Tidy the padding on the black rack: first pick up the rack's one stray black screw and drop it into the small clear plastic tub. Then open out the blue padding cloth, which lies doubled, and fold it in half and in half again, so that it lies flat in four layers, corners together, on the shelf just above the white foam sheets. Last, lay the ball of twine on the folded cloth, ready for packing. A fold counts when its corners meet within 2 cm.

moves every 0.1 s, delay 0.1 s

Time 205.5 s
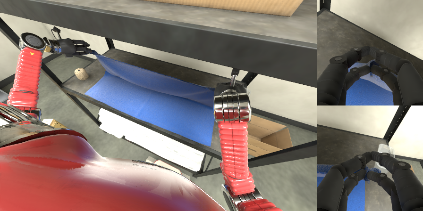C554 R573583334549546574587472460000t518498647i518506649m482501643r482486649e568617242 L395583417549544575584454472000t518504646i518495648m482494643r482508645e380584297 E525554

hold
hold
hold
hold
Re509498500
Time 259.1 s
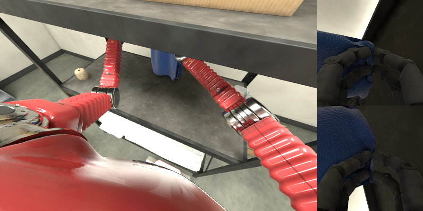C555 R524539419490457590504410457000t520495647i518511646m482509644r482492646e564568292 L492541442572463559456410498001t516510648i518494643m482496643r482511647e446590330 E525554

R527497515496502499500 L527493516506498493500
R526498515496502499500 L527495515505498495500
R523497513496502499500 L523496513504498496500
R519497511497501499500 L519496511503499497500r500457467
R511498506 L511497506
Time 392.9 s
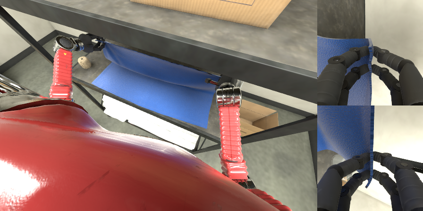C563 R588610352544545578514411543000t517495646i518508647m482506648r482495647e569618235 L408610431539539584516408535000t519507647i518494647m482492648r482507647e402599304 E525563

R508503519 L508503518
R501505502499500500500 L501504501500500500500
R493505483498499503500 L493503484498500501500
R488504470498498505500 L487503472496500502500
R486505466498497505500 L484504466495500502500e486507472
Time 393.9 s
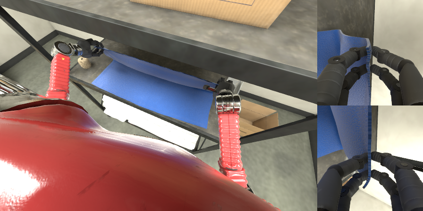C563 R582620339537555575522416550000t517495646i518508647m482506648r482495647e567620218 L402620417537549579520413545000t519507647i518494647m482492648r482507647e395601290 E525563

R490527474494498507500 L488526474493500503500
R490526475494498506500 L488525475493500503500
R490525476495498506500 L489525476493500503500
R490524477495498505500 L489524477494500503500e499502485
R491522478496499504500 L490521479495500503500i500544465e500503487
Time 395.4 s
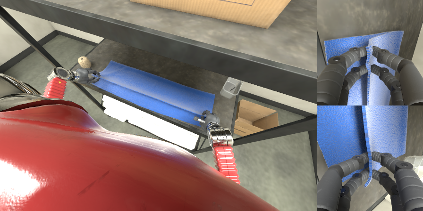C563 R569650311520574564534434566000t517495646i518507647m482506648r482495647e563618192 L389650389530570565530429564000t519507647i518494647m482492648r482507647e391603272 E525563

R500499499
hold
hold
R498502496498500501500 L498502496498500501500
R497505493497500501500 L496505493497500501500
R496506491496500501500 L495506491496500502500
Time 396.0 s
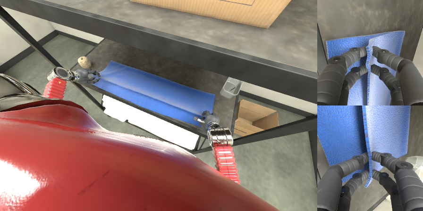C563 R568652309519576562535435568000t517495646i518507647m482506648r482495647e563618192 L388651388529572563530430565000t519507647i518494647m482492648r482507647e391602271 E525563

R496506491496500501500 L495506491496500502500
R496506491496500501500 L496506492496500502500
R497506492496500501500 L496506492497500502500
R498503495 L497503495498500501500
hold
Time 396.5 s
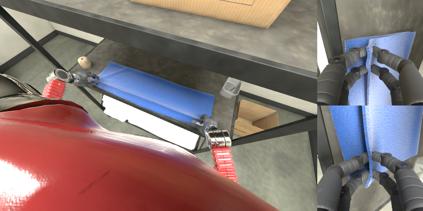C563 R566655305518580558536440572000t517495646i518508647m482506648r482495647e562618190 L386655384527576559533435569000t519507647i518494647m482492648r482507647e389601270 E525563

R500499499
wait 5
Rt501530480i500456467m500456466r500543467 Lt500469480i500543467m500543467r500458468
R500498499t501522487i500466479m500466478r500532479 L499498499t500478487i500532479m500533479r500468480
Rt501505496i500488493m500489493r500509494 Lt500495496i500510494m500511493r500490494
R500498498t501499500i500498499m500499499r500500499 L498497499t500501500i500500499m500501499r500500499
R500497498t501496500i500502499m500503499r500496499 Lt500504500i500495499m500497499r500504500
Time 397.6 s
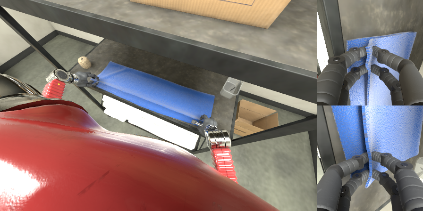C563 R566655305518580558536440572000t517493646i518508648m482507648r482493647e562618190 L386655384527576558532435569000t519508647i518493647m482491648r482508647e389601270 E525563

Rt502498500i500500499m500501499r500498500 Lt500501500i500497499m500499499r500502500
R501498499t501496500i500503498m500503498r500496499 L499498499t500505500i500494499m500496499r500505500
R500498499t501498500i500501499m500502499r500498500 L499497499t500501500i500498500m500498499r500503500
R498496496t500496500i500505499m500505499r500495499 L498496497t500504500i500496500m500495500r500504500
R497495494t500499500i500502500m500502500r500498500 L497496494t500501500i500499500m500498500r500501500e501501495
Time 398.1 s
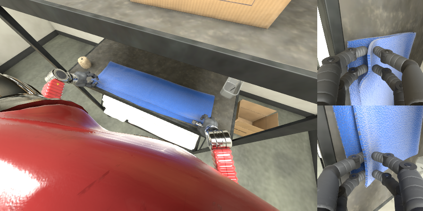C563 R566654304518580557536440572007t519488647i518511646m482511646r482489647e562618189 L385654383527576558532436569009t519512647i518487646m482488646r482513647e388601269 E525563

R495493490t499496500i500505501m500504501r500496500 L496493490t500505500i500495500m500495500r500504500e500501491
R494490487t500498500i500502501m500502501r500498501 L495491487t500501500i500498500m500499500r500501500
R494487485t500495499i500505500m500505500r500495500 L494487485t500504500i500495500m500496500r500505500
R493484485t500499500i500501500m500501500r500499500e501495488 L493484484t500501500i500499500m500499500r500502500
R493481485t500496500i500504500m500504500r500496500e500495489 L493481485t500505500i500496500m500495500r500505500
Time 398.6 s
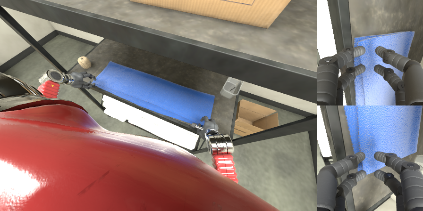C563 R563649298518580557536440572016t519483646i518516646m482516646r482484647e561616183 L382649377527576559532436569018t519517647i518483646m482483646r482517647e387599262 E525563

R494480486t500498500i500502500m500502500r500498500 L494480487t500501500i500499500m500499500r500501500
R495482489t500495500i500506500m500505500r500495500 L495482489t500504500i500496500m500496500r500504500
R496485492t500493500i500508500m500508500r500492500 L496485491t500506500i500493500m500493500r500506500
R498491495t500490500i500511500m500510500r500490500 L498490495t500510500i500490500m500490500r500510500
R499496499t500489500i500511500m500512500r500488500 Lt500511500i500488500m500488500r500511500
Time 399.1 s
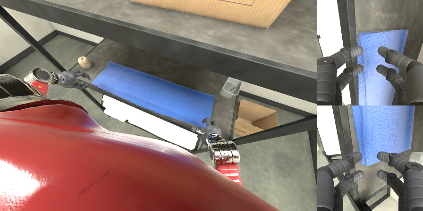C563 R561641292518580558536440572030t519477647i518523647m482523647r482477647e560615179 L380641371527576559532436569029t519523647i518478646m482478646r482522647e384597257 E525563

Rt500489500i500512500m500512500r500488500 Lt500511500i500488500m500488500r500512500
Rt500491500i500510500m500510500r500490500 Lt500509500i500490500m500490500r500510500
Lt500506500
hold
Ri500501500 L501499500
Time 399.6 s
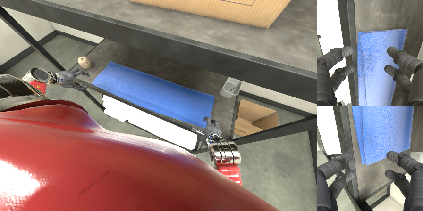C563 R560641292518580557536440572058t519463647i518537647m482537647r482463647e560615180 L380640371527576558532436569057t519537647i518463646m482463646r482536647e384597257 E525563

R500500500500499500500t500498500i500502500m500502500r500498500 L513498501500504501500
R501501499500498499500t500499500i500501500 L527496501499508501500t500501500i500499500m500499500r500501500
R502502499500498499500t500496500i500504500m500504500r500496500 L541493502498512502500
R501503500500497499500t500499500i500501500m500501500r500499500 L549492502499514503500i500499500m500499500r500501500e500501508
R501503500500497498500t500496500i500504500m500504500r500496500 L553492503499515503500r500501500e501502511
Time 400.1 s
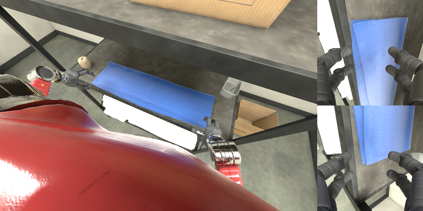C563 R561642292517580558533440573063t519460647i518539647m482539647r482461647e562614179 L393639372533578553543438565059t519538647i518462646m482462646r482537647e384596259 E525563

R502502500500497498500t500499500i500502500m500501500r500499500 L552492503498515502500e499500515
R501502500500497498500t500496500i500505500m500505500r500495500 L552492503498515502500
R501503500500497498500t500499500i500501500m500501500r500499500 L553492502498515502500t500501500i500499500m500499500r500501500
R501503500500497498500t500496500i500504500m500505500r500495500 L554492502498516502500
R501503500499497498500t500499500i500501500m500501500r500499500 L554491503499516503500r500501500
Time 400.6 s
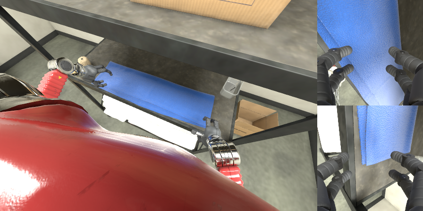C563 R561644292517579559527439575070t519457647i518543647m482543647r482457647e565614178 L422635372542581540562442552061t519538647i518462646m482462646r482538647e383596270 E525563

R501503500499497498500t500496500i500505500m500505500r500495500 L552492503499515503500t500501500i500499500m500499500r500501500e505500530
R501503500500497499500t500499500i500501500m500501500r500499500 L552492502498515502500e508502532
R502504500500497499500t500496500i500505500m500504500r500496500 L553493499499515502500e510502533
R502504500500498499500t500499500i500501500m500501500r500499500 L553494496500515503500i500499500m500499500r500501500e512502530
R502505501500498499500t500495500i500505500m500505500r500495500 L554496492500514505500e516504528
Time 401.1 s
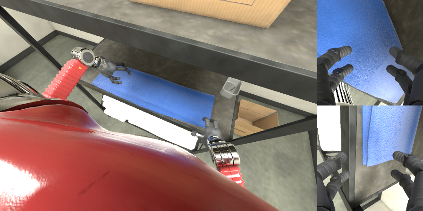C563 R562646292516579559521439576078t519453647i518547647m482547647r482453647e568613178 L450632372546585526578447533062t519539647i518461646m482461646r482539647e387596287 E525563

R502507501t500499500i500501500m500501500r500499500 L552498489501513505500e519506525
R503508502t500496500i500504500m500504500r500496500 L552499486501513505500e522508523
R502508502500499500500t500499500i500501500m500501500r500499500 L553499485501513505500t500501500i500499500m500499500r500501500e526509524
R502507502t500496500i500504500m500505500r500495500 L552498486502513505500e529509524
R502508502t500499500i500501500m500501500r500499500 L553499485502513505500e533510523
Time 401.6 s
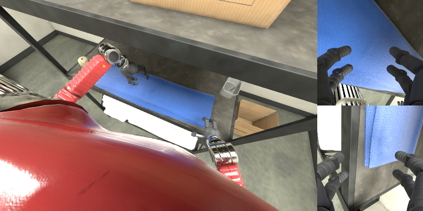C563 R563650293515579559519439577085t519450647i518550647m482550647r482450647e569613178 L479632366543589517589455512063t519540647i518460646m482460646r482540647e400600300 E525563

R503507502t500496500i500504500m500504500r500496500 L551499485501513506500e536509522
R503507502500499500500t500499500i500501500m500501500r500499500 L551499485501513506500e540508522
R502508501t500496500i500504500m500504500r500496500 L553499485502513505500e543507521
R502508501t499500500i500501500m500501500r500499500 L553499484502513505500e544505519
R502508502t500497500i500504500m500504500r500496500 L552499485501513506500e546503518
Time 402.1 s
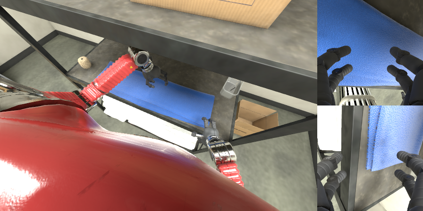C563 R564655294514579559518439577092t519446647i518554647m482554647r482446647e570613178 L506632357536593510593465488064t519540647i518460646m482460646r482540647e422604311 E525563

R502507502501499500500t500499500i500501500m500501500r500499500 L552499485501513506500t500501500i500499500m500499500r500501500e548500516
R503508502t500496500i500504500m500504500r500496500 L550499485502512505500e543494518
R502507501t500499500i500501500m500501500r500499500 L547499486502511504500e537489520
R501506501t500496500i500504500m500504500r500496500 L537500489501508503500e531491515
R500506500t500494500i500507500m500507500r500493500 L527500492500505502500
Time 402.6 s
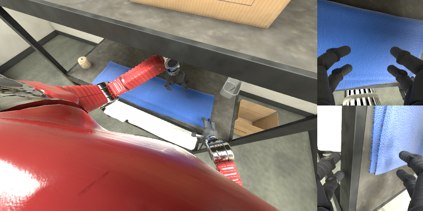C563 R566660295514579560517438577098t518443647i518557647m482557647r482443647e571613179 L532633350528596506591476467066t519541647i518459646m482459646r482541647e444601321 E525563

R500505500t500490500i500510500m500510500r500490500 L519500494500503502500
R500504500t500489500i500511500m500511500r500489500 L514500496500502501500
R500503500 L513500496500502500500
R500503500 L512500497501502500500e509495504
R500504500 L513500496501502501500e509493507
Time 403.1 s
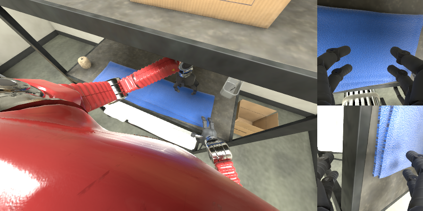C563 R566663295514579560517438577124t518430647i518570647m482570647r482430647e571613179 L542633347525597504590478462066t519541647i518459646m482459646r482541647e452599322 E525563

R500504500 L512501496e510493507
R500504500 L513500496500501501500
R500503500 L513500497500502501500
R500504500 L513500497
R500504500 L512501496500501501500
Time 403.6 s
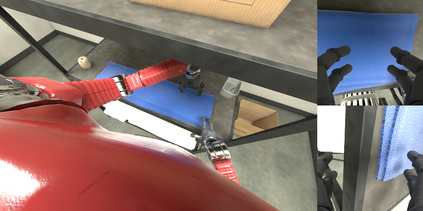C563 R566665296514579560517438577125t518429647i518570647m482571647r482429647e571613179 L549634345523597504589480459066t519541647i518459646m482459646r482541647e458596324 E525563

R500504500 L513500496500502501500
R500503499 L512500497
L508499498501501500500
hold
R500499500 L499499499500500500500
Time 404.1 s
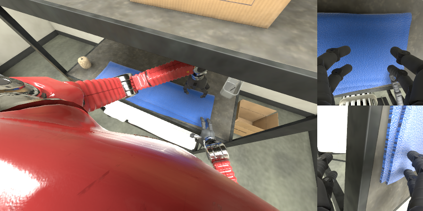C563 R566667296514579560517438577125t518429647i518570647m482571647r482429647e570613179 L554635344522597504589482457066t519541647i518459646m482459646r482541647e463595324 E525563

hold
R500499500
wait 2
R500500499
R500501499
R500502500
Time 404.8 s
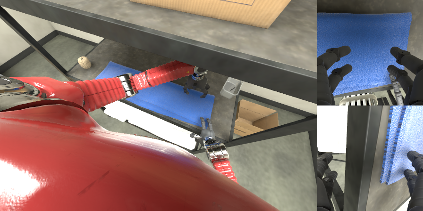C563 R566668296514579560517438577125t518429647i518570647m482571647r482429647e570613179 L554635344522597504589482458066t519541647i518459646m482459646r482541647e463595324 E525563

R500502500
R500502500
R499502498
R498501496
R497502493m500499500
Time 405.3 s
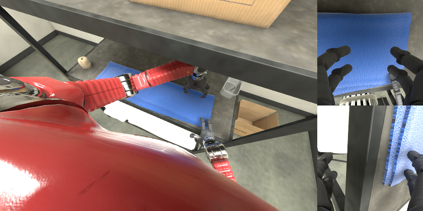C563 R566669295514579560517438577126t518429647i518571647m482572647r482429647e570613179 L554635344522597504589482458066t519541647i518459646m482459646r482541647e463595324 E525563

R496501491i500499500
R496501491m500498500
R497501492
R497500494i500497501m500496501
Ri500496501
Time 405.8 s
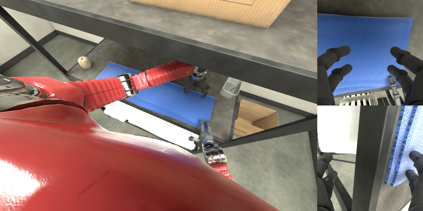C563 R564670291514578560517438577126t518429647i518574646m482574645r482429647e569612175 L554635344522597504589482458066t519541647i518459646m482459646r482541647e463595324 E525563

Ri500495502m500495502
R500500499m500495502
Ri500494502m500494502
R499500498
R498500495
R497500492i500494502m500493502
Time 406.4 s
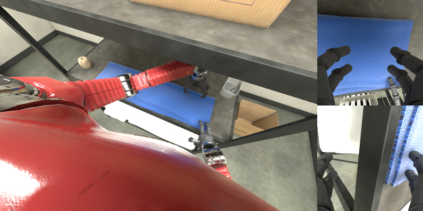C563 R564670290514578561517438576126t518429647i518572646m482572646r482429647e568611174 L554635344522597504589482458066t519541647i518459646m482459646r482541647e463595324 E525563

R496500490i500494502
R495501489i500493502
R495501488
R495501487
R495500487m500493503
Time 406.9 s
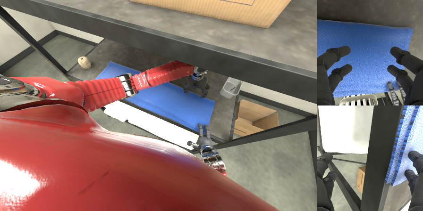C563 R561670285514578561517438576126t518429647i518572646m482571646r482429647e566609170 L554635344522597504589482458066t519541647i518459646m482459646r482541647e463595324 E525563

R495500488i500493502
R495501489
R495501489
R496501490
R497501492m500493502
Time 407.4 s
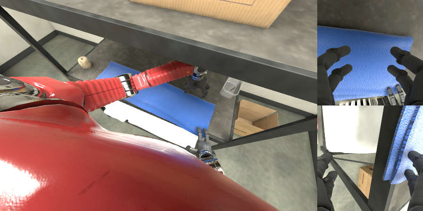C563 R559669280514578561517438576126t518429647i518571646m482571647r482429647e564607165 L554635344522597504589482458066t519541647i518459646m482459646r482541647e463595324 E525563

Ri500493502
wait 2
R500501500t500503500i500497501m500498501r500502500
R500500501500500500500t500504501i500492502m500492502r500506502
R500500503502500500500t500516504i500474505m500475505r500524505
R501500504503500500500t500501499i500496500m500497500r500500499
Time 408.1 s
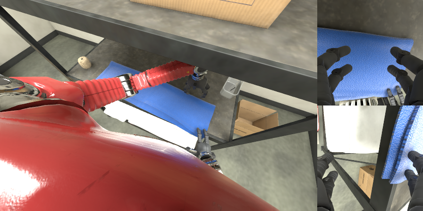C563 R559669280514577562517437575121t518432648i518570647m482570647r482433648e564606164 L554635344522597504589482458066t519541647i518459646m482459646r482541647e463595324 E525563

R500501503502500499500t500500498i500502499m500502499r500498497
R500502501502500499500r500493496
R501500503503500499500t500501499i500502500r500499498
R501499503503501500500t500504500r500504499
R500498504503501500500t500506500r500505500
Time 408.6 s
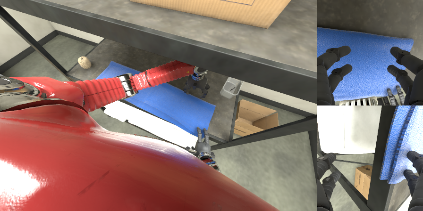C563 R559669282515573566516432571118t518436647i518570646m482570646r482437647e561606164 L554635344522597504589482458066t519541647i518459646m482459646r482541647e463595324 E525563

R500498503503500499500t500504500r500505500
R500497503504500499500t500501500r500505500
R501498502504500499500t500502500r500505500
R501498503504500499500t500505500r500505500
R500497503503500499500t500507500r500505500
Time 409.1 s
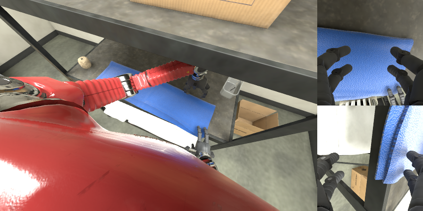C563 R559669283517568571516427567112t518441647i518569647m482570646r482444646e559606163 L554635344522597504589482458066t519541647i518459646m482459646r482541647e463595324 E525563

R500497503503501499500t500507500r500505500
R500498502503501499500t500505500r500505500
R500498502503500499500t500503500r500505500
R501497502502500500500t500503500r500505500
R501497502502501500500r500505500
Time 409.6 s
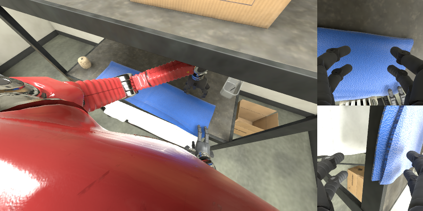C563 R560668285518564574515423562103t518450647i518569647m482570646r482451646e556606163 L554635344522597504589482458066t519541647i518459646m482459646r482541647e463595324 E525563

R501497502t500503500r500505500
R500497502502500499500t500503500r500504500
R500497502502500499500r500505500
R500497501502500500500t500502500r500505500
R500497502502500500500t500502500r500505500
